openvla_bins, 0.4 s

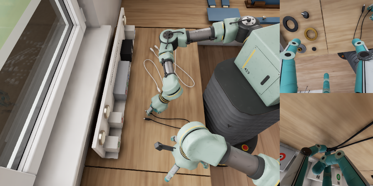R 64 105 1040, -36 52 78, 5 84 -54, 14, tips 0 -8 144, -18 -10 95, -12 12 151. L 150 239 665, 4 51 86, -29 -82 50, 142, tips 0 82 147, 71 -41 147, -71 -41 147. Base. Camera 1690, -4 -51 -86

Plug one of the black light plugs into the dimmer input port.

127 122 117 128 128 128 0 128 128 128 128 128 128 128 128 128 128 128 128 128 128 128 255 128 128 128 128 128 128 128 128 128 128 128 128
